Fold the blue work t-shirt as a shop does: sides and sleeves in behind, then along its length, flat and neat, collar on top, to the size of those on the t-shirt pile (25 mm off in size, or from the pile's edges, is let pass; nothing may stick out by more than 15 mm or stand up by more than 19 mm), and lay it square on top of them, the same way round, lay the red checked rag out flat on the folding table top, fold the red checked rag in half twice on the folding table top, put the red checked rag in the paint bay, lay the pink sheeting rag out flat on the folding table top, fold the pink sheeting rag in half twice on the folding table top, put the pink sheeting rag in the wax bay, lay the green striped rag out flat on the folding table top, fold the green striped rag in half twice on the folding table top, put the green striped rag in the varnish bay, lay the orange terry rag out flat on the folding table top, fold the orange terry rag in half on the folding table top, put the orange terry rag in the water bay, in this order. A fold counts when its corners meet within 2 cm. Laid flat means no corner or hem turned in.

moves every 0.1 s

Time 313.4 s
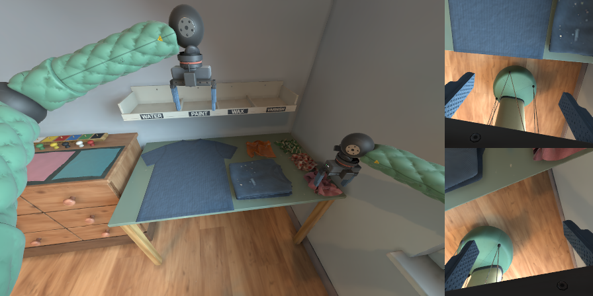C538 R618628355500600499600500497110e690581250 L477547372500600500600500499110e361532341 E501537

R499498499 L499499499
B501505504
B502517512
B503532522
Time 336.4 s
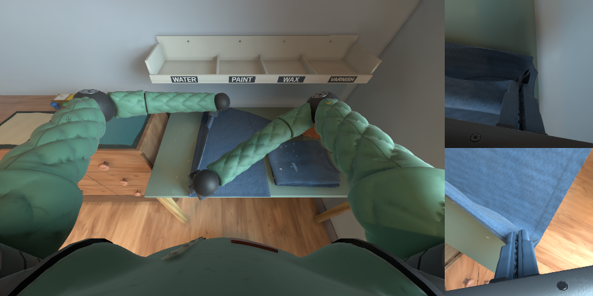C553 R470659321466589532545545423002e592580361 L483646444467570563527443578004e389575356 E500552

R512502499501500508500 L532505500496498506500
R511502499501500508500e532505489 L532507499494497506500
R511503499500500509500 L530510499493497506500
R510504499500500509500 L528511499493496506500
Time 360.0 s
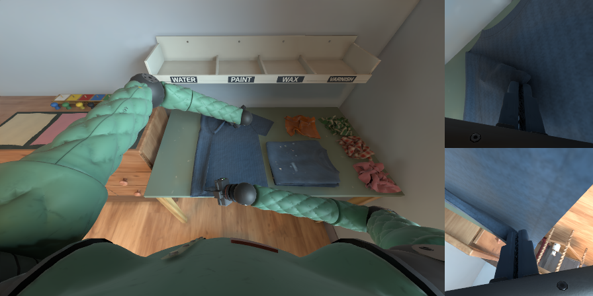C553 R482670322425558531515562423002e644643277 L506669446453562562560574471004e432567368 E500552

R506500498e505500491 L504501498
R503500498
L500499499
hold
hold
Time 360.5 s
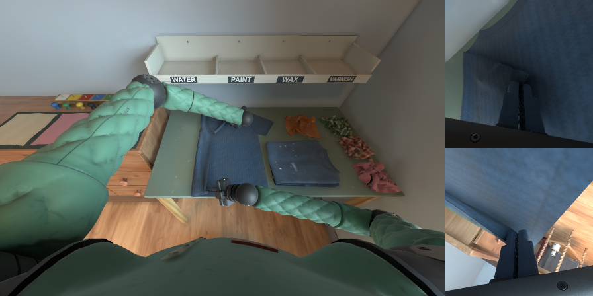C553 R483670322425558531515562423002e645643274 L507670446453563562560574471004e434568368 E500552

hold
R499499499501500500518 L499498499501500500515
hold
hold
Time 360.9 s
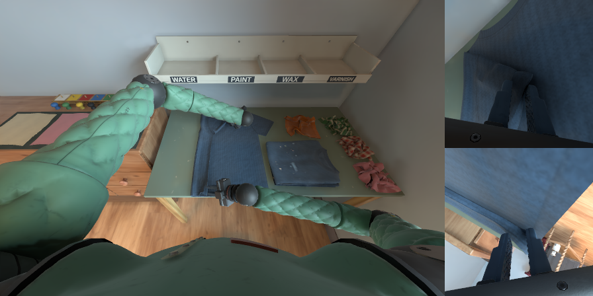C553 R483670322425557532515563423020e645643274 L506670446453562563560575471019e433568368 E500552

hold
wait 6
R503499499500500500504e503498499 L504498499
R507498499500500500503e506497494 L509497499500500500505
R511496499e508497489 L514496497
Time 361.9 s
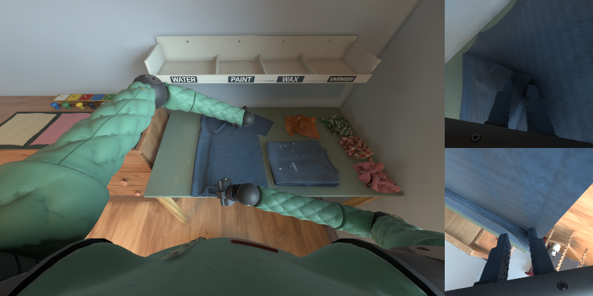C553 R485670322425557532515562423024e646643271 L509669446453562563560575471019e436568368 E500552

R514494500500500499500e509497487 L515494496500500499504
R514495501500500498500e509494493 L515494494
R513494502500500496500e509490504 L513493493500500498500
R512493502500500491500e505490514 L512492491500500496500
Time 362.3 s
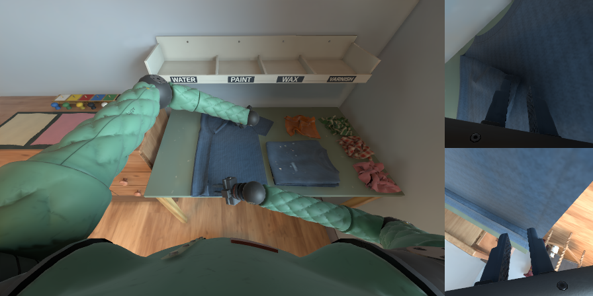C552 R491668323426560532517562423023e649641268 L515667444454563563561574471023e439568368 E500552

R512492503500500487505e501491520 L510490488500500494500
R512490504500500485500e497493525 L509488484500500492505
R511488505500500484503e494494528 L509487481500500492503
R510486506500500484500e491494531 L508486478500500493500
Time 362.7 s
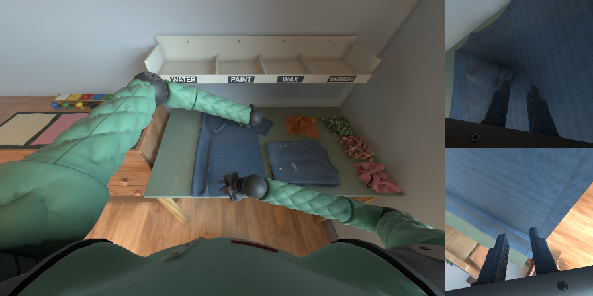C553 R497664325440574532530557423028e648638276 L520663437461567563569567471027e435566368 E500552

R510485507500500485500 L506485476500499493500
R508488507500500487500 L505487479500500494500
R504490506500500490500 L503490484500500496500
R501493502 L501494491
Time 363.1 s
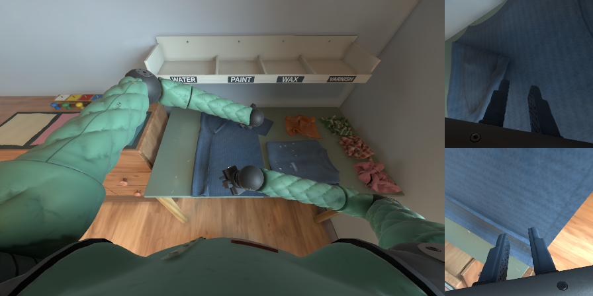C553 R500659328455584532540550423026e644637287 L523658429466570562574561471026e430563369 E500552

R500497500 L500497497500500499500
hold
hold
R503497502501498498500 L496499499500497498504
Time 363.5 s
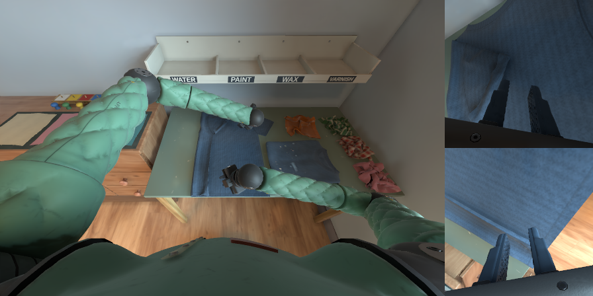C553 R501658328456584532540550423026e644637288 L523658428467571562575560471026e430563368 E500552

R507495506502495496500 L493499500501493496500
R512493510502492494500 L490499502502489495500
R516492513503490492500 L488499502502487493500
R519492514503489492500 L486499502502486492500
